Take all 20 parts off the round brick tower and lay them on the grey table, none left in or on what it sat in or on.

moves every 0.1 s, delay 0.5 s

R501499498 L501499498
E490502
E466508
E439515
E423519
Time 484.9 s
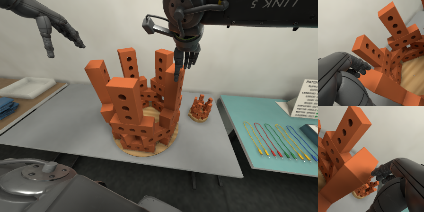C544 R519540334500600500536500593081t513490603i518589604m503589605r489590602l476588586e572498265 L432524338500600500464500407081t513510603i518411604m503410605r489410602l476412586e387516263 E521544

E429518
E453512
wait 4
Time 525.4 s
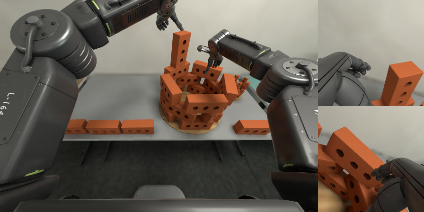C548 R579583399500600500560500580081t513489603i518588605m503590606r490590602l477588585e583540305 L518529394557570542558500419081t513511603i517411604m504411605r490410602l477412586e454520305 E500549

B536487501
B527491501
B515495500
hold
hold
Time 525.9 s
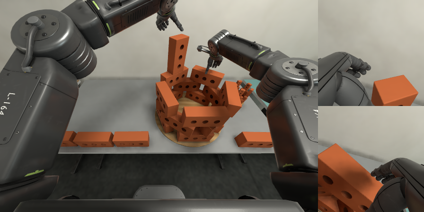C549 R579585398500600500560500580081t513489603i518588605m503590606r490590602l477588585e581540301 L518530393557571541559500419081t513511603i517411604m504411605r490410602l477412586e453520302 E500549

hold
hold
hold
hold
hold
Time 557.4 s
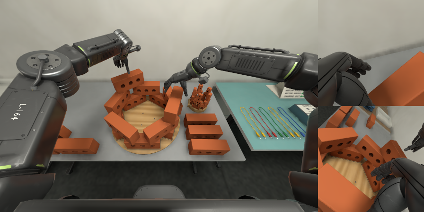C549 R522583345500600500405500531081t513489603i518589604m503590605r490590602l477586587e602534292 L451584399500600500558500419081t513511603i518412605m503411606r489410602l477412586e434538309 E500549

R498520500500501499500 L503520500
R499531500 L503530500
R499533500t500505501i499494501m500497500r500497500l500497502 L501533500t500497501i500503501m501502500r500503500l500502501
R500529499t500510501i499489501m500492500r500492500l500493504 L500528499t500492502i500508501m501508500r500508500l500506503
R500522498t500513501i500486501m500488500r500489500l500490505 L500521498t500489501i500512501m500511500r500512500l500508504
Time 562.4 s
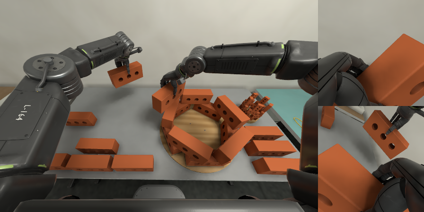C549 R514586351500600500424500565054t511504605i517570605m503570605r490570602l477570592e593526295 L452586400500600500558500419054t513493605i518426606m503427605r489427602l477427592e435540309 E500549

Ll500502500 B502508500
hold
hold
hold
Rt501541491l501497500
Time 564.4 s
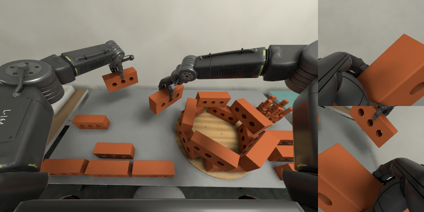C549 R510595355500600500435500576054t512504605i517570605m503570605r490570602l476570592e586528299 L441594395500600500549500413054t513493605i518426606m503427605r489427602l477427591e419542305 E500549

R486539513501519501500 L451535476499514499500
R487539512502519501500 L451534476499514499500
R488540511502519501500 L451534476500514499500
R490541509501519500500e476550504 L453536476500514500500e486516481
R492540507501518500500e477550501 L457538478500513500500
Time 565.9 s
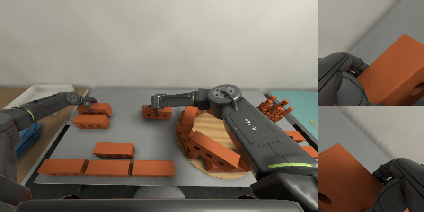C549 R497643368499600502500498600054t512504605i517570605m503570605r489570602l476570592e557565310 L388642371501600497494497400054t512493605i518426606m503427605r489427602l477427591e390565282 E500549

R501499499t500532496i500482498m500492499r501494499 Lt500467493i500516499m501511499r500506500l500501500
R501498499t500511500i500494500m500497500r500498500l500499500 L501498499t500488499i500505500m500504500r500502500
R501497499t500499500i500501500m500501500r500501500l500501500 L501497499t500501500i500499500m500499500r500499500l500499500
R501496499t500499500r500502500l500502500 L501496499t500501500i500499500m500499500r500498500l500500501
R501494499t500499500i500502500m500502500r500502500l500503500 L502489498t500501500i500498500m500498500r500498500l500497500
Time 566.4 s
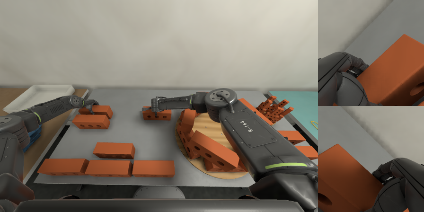C549 R497647368500600503501497600054t512503605i518570605m503570605r490570602l477570591e556568309 L388647371500600497493497400054t512493605i518426606m504427605r489427602l477427591e391569283 E500549

R501490499t500499500i500502500m500503500r500503500 L502481498t500502500i500496500m500497500r500496500l500497499
R501483498t500495500i500508500m500507500r500507500l500504500 L503468498500503500500t500506499i500493500m500494500r500494500l500494498
R502476498t500496500i500507500r500507500 L506458497500507500500t500512499i500489499m500489500r501491500l500493497
R503467499t500492499i500511500m500510500r500510500l500508497e508480503 L517451496500512500500t500514499i500490499m500488500r501490500l499489495
R504460500t500493499i500511499m500512500r500513500l500510495e509474503 L530449494500517499500
R508456500e513471502 L545456492500520499500r500494500l499494497e493482493
R513455500499501500500l500506497e517472501 L556466490500521499500t500501500l500497498e497484497
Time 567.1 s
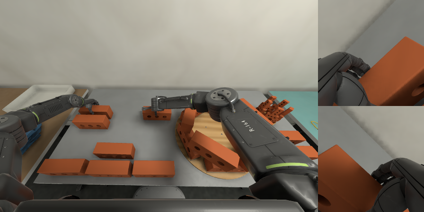C549 R497645368500600503501497600060t512500605i518572605m503573605r489572602l477573591e556567309 L388644371501600497493497400060t512496604i518424606m503424605r489424602l477424591e390567282 E500549

R520457500e522474499 L564478489500521499500i500498499
R526460501t501499500e526475496 L567486489500521499500t500499500
R532465502e528478495 L569490488500521499500
R536469503e530480493 L569492488500522499500
R540474503499500500500 L570492488500522499500
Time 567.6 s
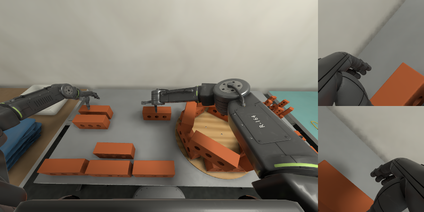C549 R498632368500600503501497600081t512491604i518588605m503587605r489588603l477584587e561558310 L396626370500600497476497403081t512511603i518413605m503411605r490412602l476414587e385559277 E500549

R543478504 L569493488500522499500
R545483503 L570493488500521499500
R547487504 L569493488500521499500
R548491504e531494486 L569492488500521500500e523499525
R548493504 L568492488500521500500e527498528
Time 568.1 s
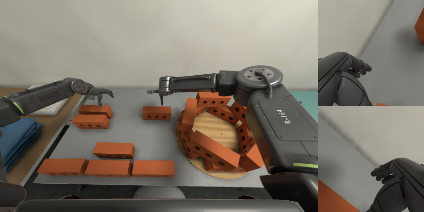C549 R508615369500600502502498600081t513489603i518589604m503589605r489590602l477586586e572547309 L423619365500600498447498415081t512510603i518414605m503411605r490410602l477414587e386555279 E500549

R548495503 L568492488500521500500e529500527
R548497503 L568493488500521499500e532503527
R548497504499501500500 L568492489501521499500e535502527
R548499504 L567492488501521499500e538502527
R548499504 L567492488501521499500e543503527
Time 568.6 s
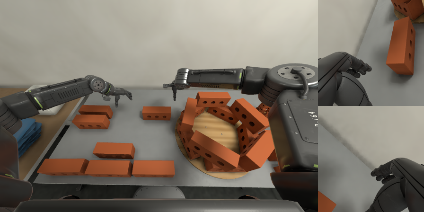C549 R527608371499600502501498600081t513490603i518589604m503589605r489590602l477586586e587543303 L452617361500600498424498435081t512510603i518414605m503411605r490410602l477414587e393556288 E500549

R548500504 L567492489500521499500e545505524
R548499503 L567492488500521499500e549504523
R548500503 L567493488500521499500
R547499504 L567492488501521499500
R547499504 L567492488501521499500
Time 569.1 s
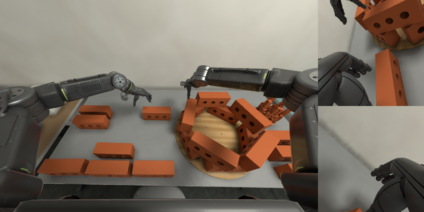C549 R547607373499600501502499600081t513490603i518589604m503589605r489590602l477586586e598542296 L481613356499600499408499462081t512510603i518414605m503411605r490410602l477414587e406555299 E500549

R546500504 L566492488501521499500
R545499503 L565493488501521499500e568504507
R541499503 L563493488501520499500e570503502
R535499502 L559493489501518499500e572499498
R528499501 L549494491501515499500e564502493
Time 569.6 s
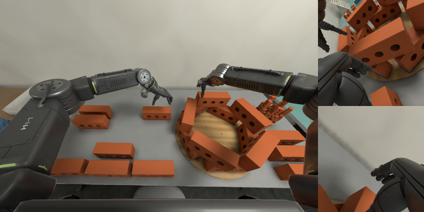C549 R567607374499600501502499600081t513490603i518589604m503589605r489590602l477586586e607543289 L509610351499600499400499492081t512510603i518414605m503411605r490410602l477413586e427557308 E500549

R520499501499501499500 L537494493501512499500e553500491
R512499500 L521497495
L509498497
R500498499500500500500
hold
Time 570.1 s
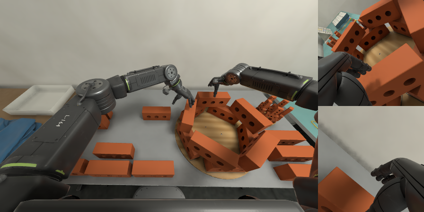C549 R587607376499600501502499600081t513490603i518589604m503589605r489590602l477586586e612546283 L539608347500600499403500525081t512510603i518414605m503411605r490410602l477413586e460559310 E500549

hold
L499499498
hold
hold
hold
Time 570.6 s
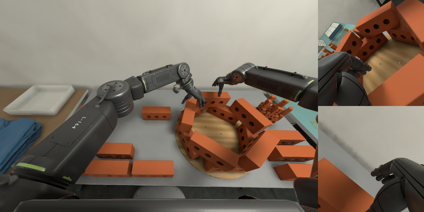C549 R591608377499600500503500600081t513490603i518589604m503589605r489590602l477586586e612546283 L546607345500600500406500533081t512510603i518413605m503411605r490410602l477413586e468559309 E500549

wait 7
R497509499 L495508497500501500500
R495519500501500499500 L493518496500501501500
R495528500 L493528496
R496530500t500502501i500497501m500497500r500497500l499500500e493511509 L495532497t500492502i500503501m500502500r500503500l500503501
R498527499t500508501i500492501m500491500r500492500l499496503e494509507 L497529498t500486502i500509501m500508500r500508500l500507504
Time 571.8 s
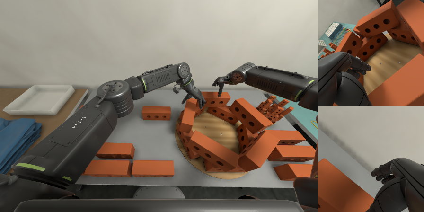C549 R591607377499600500502500600081t513490603i518589604m503589605r489590602l477586586e612546283 L547607345500600500405500533081t512510603i518412605m503411605r490410602l477413586e468559309 E500549

R499521498t499511501i500488501m500488500r500489500l500493504 L498522498501500500500t500483501i500512500m500512500r500512500l500510505
R499512498t499512501m500488500r500489500 L499513498m500512500r500512500l500511503
R499506499t499512500m500488500r500489500l500493503 L499507498t500490500i500494498m500512500r500512500l500510502
R498502499t500511500i500494499m500488500r500489500l500491502 L499503499t500499500i500489499m500512500r500512500l500511501
R499501499t500511499i500491499m500495500r500489500l500489502 L498502499t500497500i500492500m500505500r500508500l500501501
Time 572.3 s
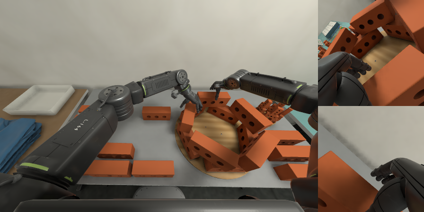C549 R590617377500600500502500600081t513491604i518587605m503588605r489588602l477586586e611549284 L545616345499600500406500533081t512507604i518414605m503412605r490412602l477415588e467563308 E500549

Rt500498500i500490500m500502500r500501500l500488501 L498501499t501479498i500515501m500501500r500501500l500498500
R499499499t500509500i500499500m501498500r500500499l500498500 L497499499t502460492i500526500m500503499r500501500
R499497499t501528497i500493500m501494499r500498499 L498493499t504452484i499530497m500509498r500504500l500502500
R499495498t503545489i499485498m500488498r500495499l500502500 L498486499500498500500t503456485m501513498r501506500l500505501
R499492498t503546487i499480497m500488497r500494500l500498500 L495476500500494500500m501514498l500506501
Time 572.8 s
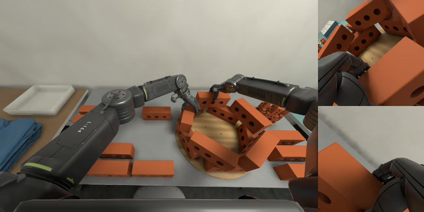C549 R590621377500600501502499600056t513504605i518574606m503573605r489573602l477574592e610551286 L545621345500600501406499534063t513497604i518414605m503428606r489428602l477429592e468566308 E500549

R498489498t502545486i500477496m500485497r501493500 L488469502500488499500t501458486i500524498r501507500l501505501
R497486498i500475497m501484497l501497501 L476470508500482499500e463481510
R496483498t500544486l501497500 L465475513500479499500t499458485l501503501e456479509
R494481497 L457485517500478500500
R492480496 L454492518499477500500
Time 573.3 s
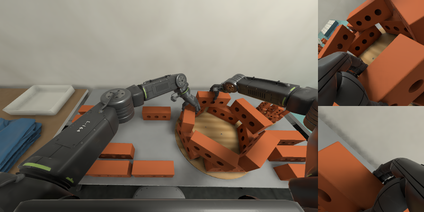C549 R590621377500600500502500600054t514506605i517573605m503573605r489572602l477572592e610551285 L545619345499600500405499532053t515490605i517424605m503424605r489425602l476427592e467566308 E500549

R486480494 L453496519499477500500
R481483492t499544486i500476496l501496501 L452498520500477500500t498458485l502503500
R474487490e497491503 L452499520500477500500
R471490489 L452499520500478500500
R470494489t499544486l501497500 L452499520500478500500e466490492
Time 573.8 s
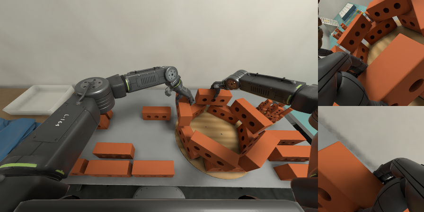C549 R589614377500600501503499600053t515507605i517573606m503572605r489572602l477570591e611548284 L531608351499600501400499503053t515490605i517424605m503425605r489426602l476427592e447557311 E500549

R471497489 L452499519500478500500t498458485l501504501e470489493
R473499490 L453499520500477500500
R475499490 L453498520500477500500
R478499492 L453499519500477500500
R482499493 L454499519501478500500
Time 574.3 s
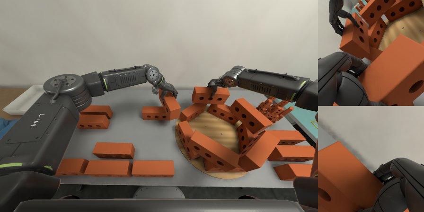C549 R581609374500600501503499600053t514506605i517572605m503572605r489571602l477570592e612545284 L514608359500600500404500473054t514491605i517424605m503425605r489426602l477427591e433554310 E500549

R486499494 L460499516501481500500
R489499495t498545486i501477497 L469498513500485500500
R493499496 L481499507500491501500
hold
hold
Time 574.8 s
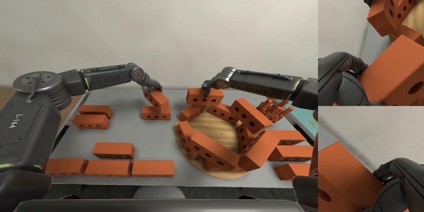C549 R570609370500600501503499600053t514506605i517572605m503572605r489571602l477570591e610544285 L494608368500600500418500442054t513491605i517425606m503425605r489425602l477426592e421550307 E500549

hold
R491500495 L494500501500497500500t498457485i501523498r502506499l500505501
R480500492 L486501504500495500500e498498499
R464501487500499500500 L476502509500491500500
R453502483e483496516 L469503512500488500500
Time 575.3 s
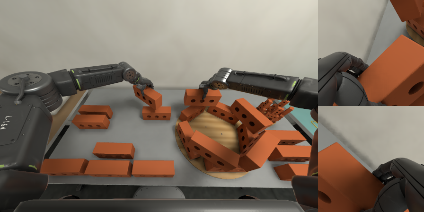C549 R567609369500600501503499600053t512506605i518572606m504572605r490572602l477571591e610544286 L484608373500600500429500429054t513491605i517425606m503425605r489425602l477426592e416549305 E500549

R444503480499499500500 L462505516500485500500
R440503479 L458506518499483500500
R438504478t501545486m500485497l501495501 L456508519499482500500
R437504477e467502524 L455510519499482501500t501457485r500508500e496504500
R437504477500499501500e463502525 L456513519500482501500e501504500
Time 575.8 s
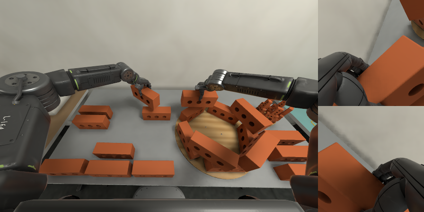C549 R560610367500600501502499600053t512506605i518572606m504572605r490572602l477571591e608544287 L479609375499600500434499425054t511491604i518425606m503425605r490425602l477426591e415548304 E500549

R437505477e460502524 L458517518500482501500e504509502
R438507477l500496501e457505523 L462523516500482501500e506513503
R439510477499499501500e454509522 L466530514499482501500e509517504
R442518479e452515520 L473535511499482501500t502457485i499522498
R446527480e453521517 L480539509500483501500
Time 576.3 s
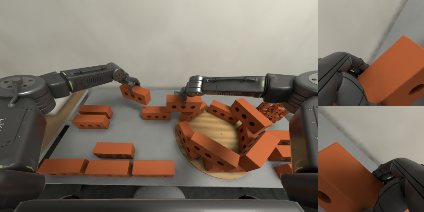C549 R534611358500600500502500600053t512506605i518572606m503572605r490572602l478571591e598544296 L461613383500600498455498411054t511491604i518425606m503425605r490425602l477426591e411550302 E500549

R455538483500499501500 L488539505500485501500
R466547486 L494537501500489501500
R480551491e473533504 L499534499500493501500
R491550495t502545486l501497500 L501532498
R497544497 L502528499
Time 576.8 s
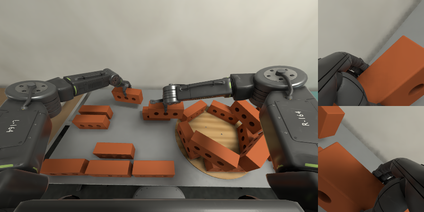C549 R509617350499600499501501600053t512506605i518572606m503572605r490572602l477571592e580546306 L447625390500600496480496402054t511491604i518425606m503425605r490425602l477426591e414555303 E500549

R500537498 L501523498t503457485i500523498
R502528499 L501517498
R502520499l500496501 L501512498
R502511499
R501505499
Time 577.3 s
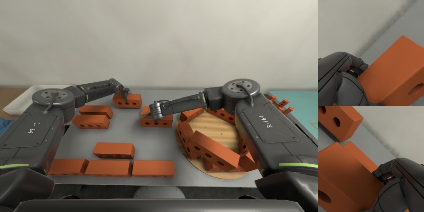C549 R497636345499600499500501600053t512506605i518572606m503572605r490572602l477571592e566559309 L444640391500600495493495400054t511491604i518425606m503425605r490425602l477426591e420563305 E500549

L501500498
hold
hold
R501499500t500524497i499488499m500492499r500497500l500498500 Lt500477496i500512500m500507499r500503500l500503501
R501498500t499500500i500499500m500499500r500500501l500501500 L501499498t500499500i500500501m500501500r500500501l500500501
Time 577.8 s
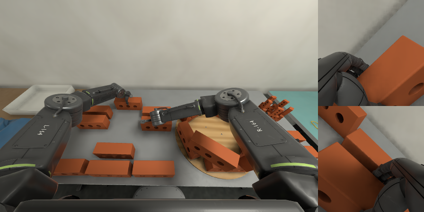C549 R497647345499600499500501600053t512506605i518572606m503572605r490572602l477571592e564567309 L444646392499600496493496400054t512491604i518425606m503425605r490426602l477426592e423569305 E500549

Rt500499500i500501500m500501500r500501500 L501498498t500501500i500499500m500499500r500499500l500499500
R500496499t500499500i501502500m500502500r500502500l500502500 L501496498t500501500i500498500m500498500r500498500l500498500
R500490499t500499500i500503500m500503500r500503499e499491502 L501490498t500501500i500498500m500497500r500497500l500498499
R501482499t500496499i500506500m500506500r500506500l500505499 L501482497t500504499i500495500m500495500r500495500l500495498
R503470499500503500500t500490499i500511500m500511500r500511500l500509497 L504468495501501500500t500513499i500490499m500490500r500491500l500492497
R508461500500506499500t500488499i500513499m500514500r500515500l499512495 L509458491500503500500t500515499i500490498m500489500r500488500l500490496e483469497
R524460504500511499500t500489499l499511495e518473500 L522457482500506500500t500513499l500492496
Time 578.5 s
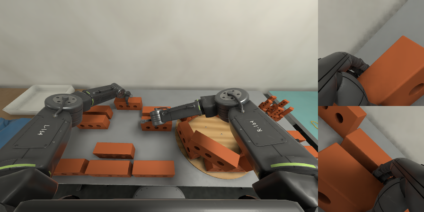C549 R497646345499600499500501600058t512503604i518573605m503573605r490573603l477572592e564567309 L444646392499600496493496400058t512495604i518424606m503424605r490425602l477425592e423569305 E500549

R541465509500516499500t500495499i499504499e524468498 L536464472500508499500i500497499l500495497
R556473513500519500500e532470495 L548473463500509499500t501501500
R563479515500520500500e535477491 L554480460500509499500e494486498
R567484516500520499500e535478489 L555484458500509500500e499486501
R567485516500521499500e532477488 L555485458500509500500e503489502
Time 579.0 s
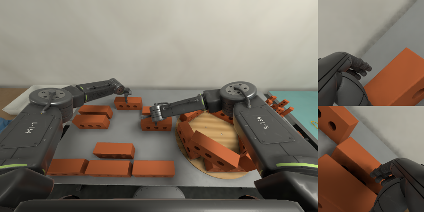C549 R498636346499600499504501600081t512492604i519587605m503586606r490587603l477583588e566561309 L446636390499600497491497400081t512508604i518413605m503413605r489413602l477416588e419563305 E500549

R567485516500521499500e530480487 L555486458500509500500e508487504
R567485515500521499500e531486485 L555486458500509499500e511491506
R566485516500520499500e530491484 L556486458500510499500e515492508
R566486516500520499500e528493484 L555486458500510499500e517493508
R566486515500520499500e525495485 L555486458500510499500e522494509
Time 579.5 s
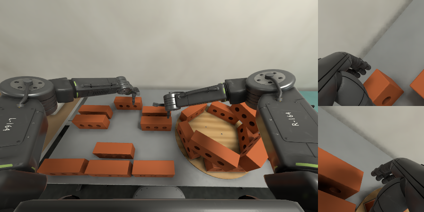C549 R521626352499600500530501595081t512489603i518589604m503589605r490590602l476588585e578549307 L465625376499600498479498402081t513511603i518411604m503411605r489410602l477414587e413551303 E500549

R566485515500521499500e523496485 L554486459500509499500e523494509
R565485515500521500500e520497486 L554486459500509500500e528494510
R565485515500520499500e517498488 L554486459500509500500e532495510
R565485516500520499500e514499490 L554486459500509500500e535495509
R565485515500520499500e510500492 L554486459500509499500e537495509
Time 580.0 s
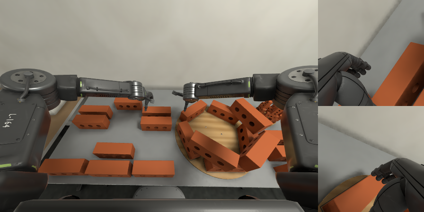C549 R549620359499600500557501582081t512489603i518589604m503589605r490590602l476588586e592543300 L488620359499600499466499406081t513510603i518411604m503411605r489410602l477414587e417547305 E500549

R565485515501520499500e507502496 L554486459500509499500e539494507
R564485515501520499500e504502497 L553486459500510499500
R562486515501520499500e500503500 L551486460500509499500
R558487513500518499500e496504504 L547487463500509499500
R547488511500515499500 L539489469500507500500
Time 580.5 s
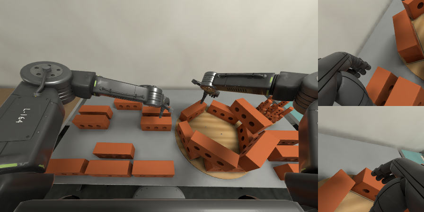C549 R580613366499600499581501559081t512489603i518589604m503589605r490590602l476588586e602542293 L514614340499600500453499412081t513510603i518411604m503411605r489410602l477414587e431544310 E500549

R535491508500511499500 L529492476500505500500
R520494505501507499500 L517495486
hold
L501499497500501499500
hold
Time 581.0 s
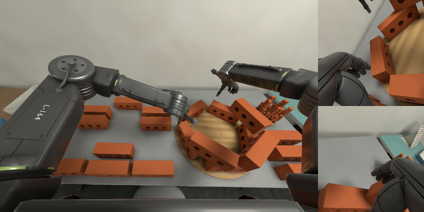C549 R606608372499600499594501535081t512489603i518589604m503589605r490590602l476588586e602542292 L535608324500600500442500419081t513510603i518411604m503411605r489410602l477414587e448541311 E500549

hold
hold
hold
hold
R498498498 L498499500
